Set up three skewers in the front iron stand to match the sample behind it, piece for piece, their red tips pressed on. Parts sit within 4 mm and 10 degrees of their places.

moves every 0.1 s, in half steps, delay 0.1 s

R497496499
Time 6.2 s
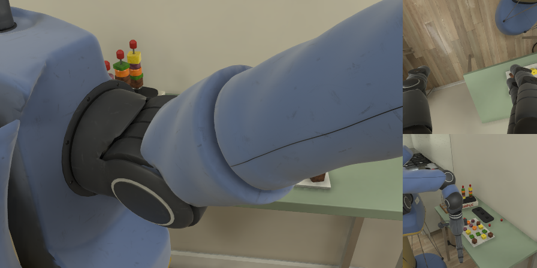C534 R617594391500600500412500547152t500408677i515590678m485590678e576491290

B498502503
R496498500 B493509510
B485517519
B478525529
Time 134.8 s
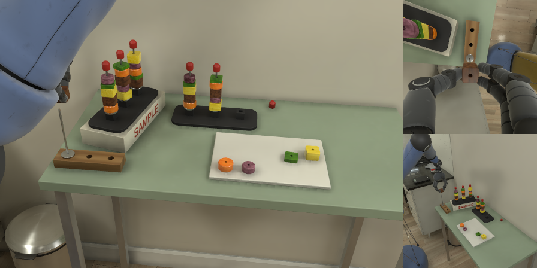C534 R417618466501600498491498400027t500476676i515524678m485525678e500485412

R472508491e512530530
R489502496499502503500e511518510
hold
R496498495
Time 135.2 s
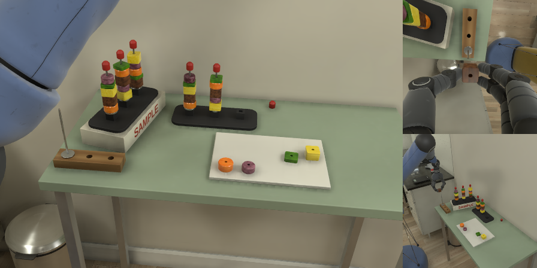C534 R413619466500600497489498401027t500476676i515524678m485525678e500488416

hold
hold
R512502501e527528505
R523508502e546548509
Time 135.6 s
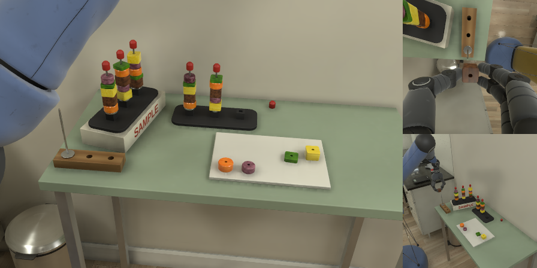C534 R414619466500600497489497401027t500476676i515524678m485525678e502490417

R528512502e540542505
R521512501
R508512498
R499516498
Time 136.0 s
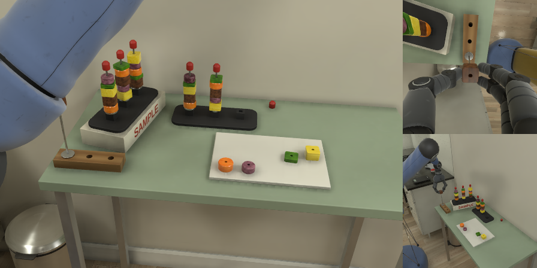C534 R419623466499600497489497401027t500476676i515524678m485525678e508496417

R497528499
R499544498
R499568498e506540539
R497586499e504550551
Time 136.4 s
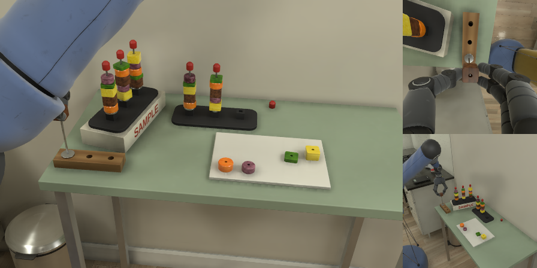C534 R419633466500600497489497401027t500476676i515524678m485525678e507500424

R497594499e501554553
R498588496e499552549
R498566496
R498540496
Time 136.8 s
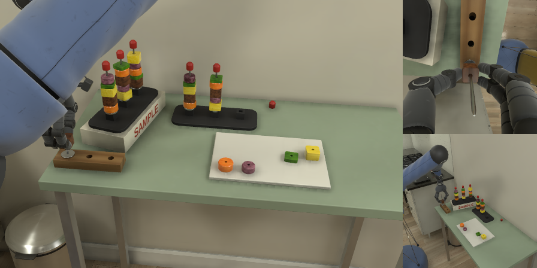C534 R419653467500600497489497401027t500476676i515524678m485525678e505510435

R498518496
hold
hold
Rt500510497i500491498m500491498
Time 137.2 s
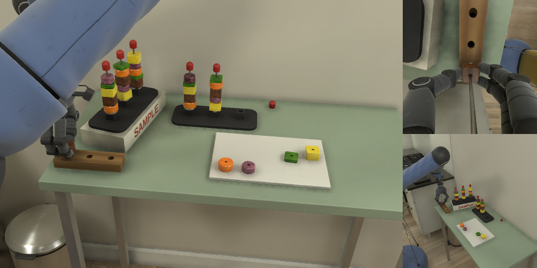C534 R419655466500600497489497401027t500475676i515524678m485525678e505511436

Rt500503499i500497499m500497499
Rt500499500i500501500m500501500
Rt500498500i500502500m500502500
Rt500497500i500503500m500503500
Rt500497500i500503500m500504500
Rt500497500m500502500
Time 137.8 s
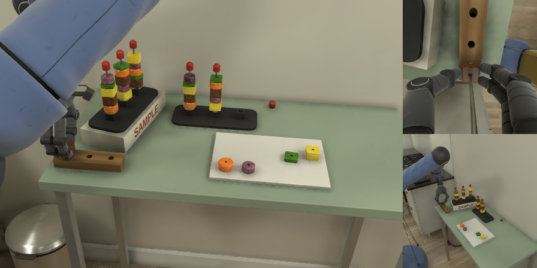C534 R419655466500600497489497401034t500471676i515528678m485528678e505511436

Ri500502500m500501500
R497494499t500498500
R504472498m500501500
R517452499
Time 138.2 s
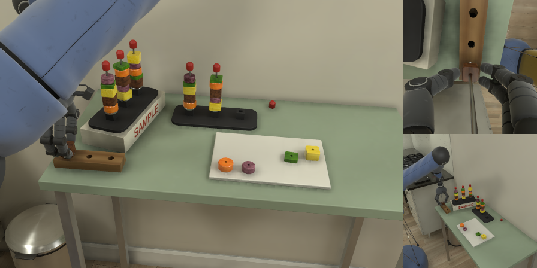C534 R420653467500600497489497401038t500469677i515530678m485530678e506510434

R556460497e558504437
R599480499500502500500e587530418
R623494501500504500500e594542409
R625498502e586546410
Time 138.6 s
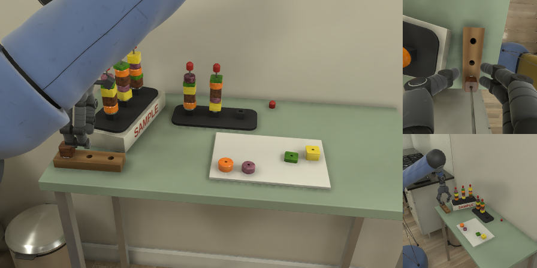C534 R439648467499600498488497401039t500469677i515530678m485530678e522513417

R623498501501504497500e576550413
R620498500e570550414
R622498499500504496500e564554416
R624498500500504496500
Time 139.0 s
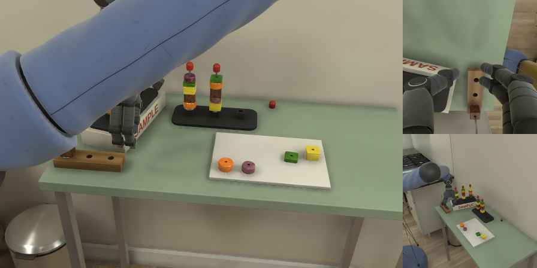C534 R466647467498600498486498401039t500469677i515530678m485530678e539525397

R624498500498504496500
R624498500498504496500
R623498501500504496500e541566434
R622498499500506496500
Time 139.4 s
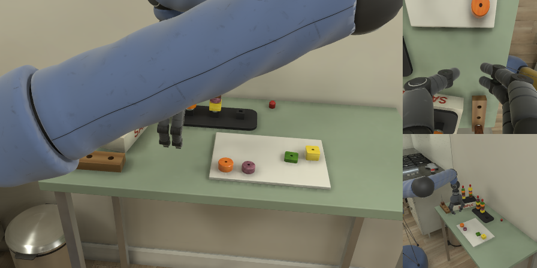C534 R493647468498600498483497402039t500469677i515530678m485530678e549538380

R622500499
R621498502500504496500e519540456
R620496500500504496500e511518462
R620496500500504496500e502492468
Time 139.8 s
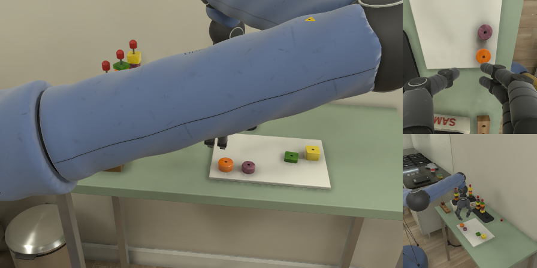C534 R520648468498600498480497402039t500469677i515530678m485530678e554548368

R623498501500504496500e488446479
R624498500500504496500e471402494
R624496500e459384511
R619502499e459406522
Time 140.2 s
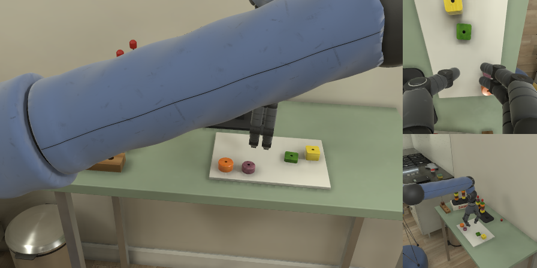C534 R547648469498600497477497403039t500469677i515530678m485530678e548530367

R588518498503502496500e481462520
R550532498e502510514
R521524497501502497500e508520507
R505508497
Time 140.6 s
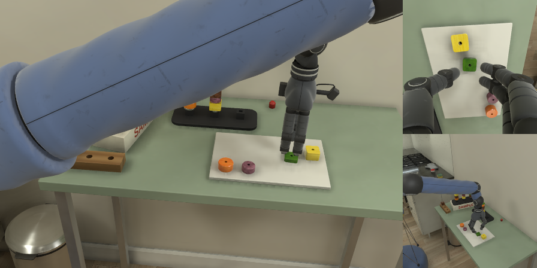C534 R560654469498600497476497403039t500469677i515530678m485530678e546526370

hold
hold
hold
hold
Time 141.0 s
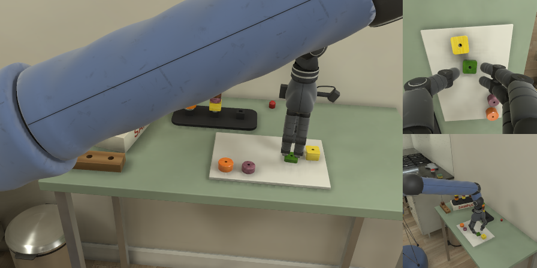C534 R560654469499600498476497403039t500469677i515530678m485530678e546526369

R501516497502498499500
R500532496502496499500
R500534496
R499526498
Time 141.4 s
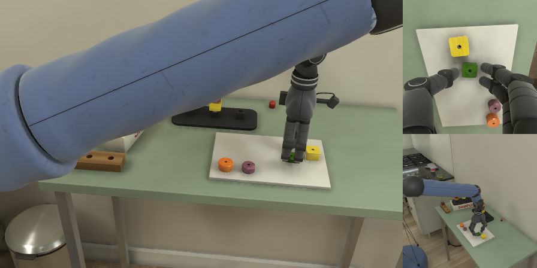C534 R560660469499600498478498403039t500469677i515530678m485530678e548530370

R497512499
hold
hold
Rt500504501i500495500m500495500
hold
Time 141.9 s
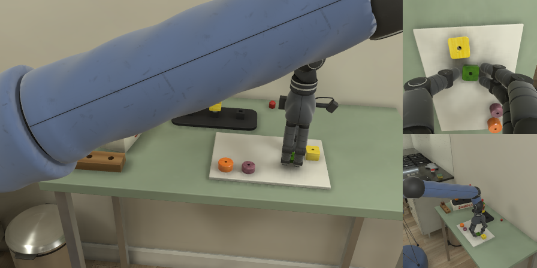C534 R561661469500600499478499403038t500469676i515530678m485530678e548530370

Rt500504500i500495500m500495500
Rt500505500i500495500m500495500
Rt500501500i500499500m500499500
Rt500503499i500499499m500498499
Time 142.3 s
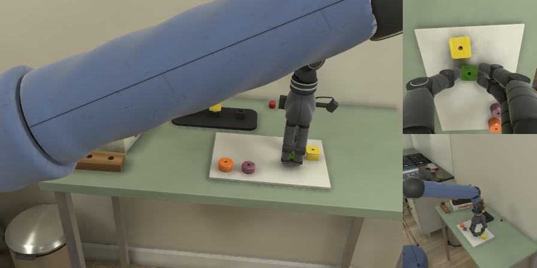C534 R561661470500600499478499403031t500471677i515525678m485525678e548531370

Rt500506498i500497499m500497499
R496490495
R495462494
R485426496
R468396498
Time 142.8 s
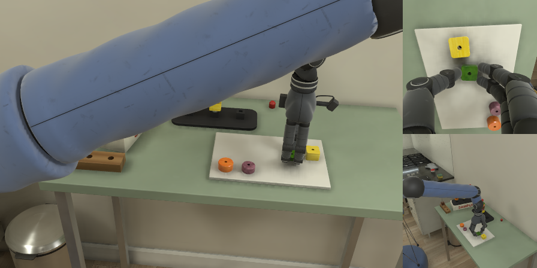C534 R560656469499600499478499403030t500472676i515525678m485525678e547526368

R445390497497498499500
R423402497
R405422497498498501500
R394438497499496503500
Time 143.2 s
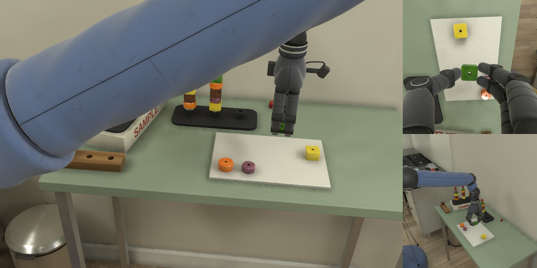C534 R547635469501600498479499402030t500472676i515525678m485525678e541514365

R385450495
R378460496499498503500
R377468497498496501500
R374474496
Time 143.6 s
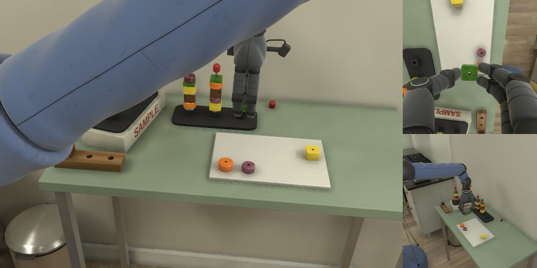C534 R522625468501600498481498402030t500472676i515525678m485525678e537507366

R374482496499498503500
R374486496500496504500
R373490494
R374492496501496502500
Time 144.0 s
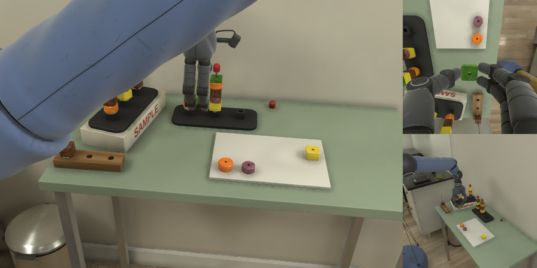C534 R495621468501600498483498401030t500472676i515525678m485525678e531501373

R372496497
R372496497500498504500
R374498496500496504500
R373498494
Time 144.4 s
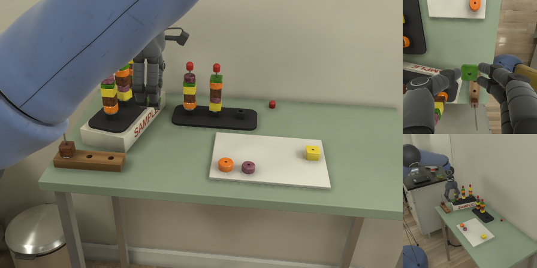C534 R468621467501600498486498401030t500472676i515525678m485525678e522492385

R373498494500498504500
R373498494500496504500e453480564
R374498496e448480567
R374498496e441480566
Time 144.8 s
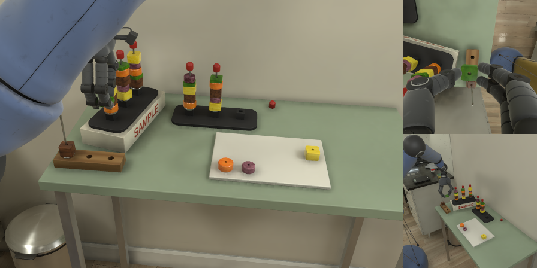C534 R440621467502600498488498401030t500472676i515525678m485525678e508484400

R390502497499498503500e455496564
R420508496e488524559
R454510496e510532540
R481504498500500504500e515522517
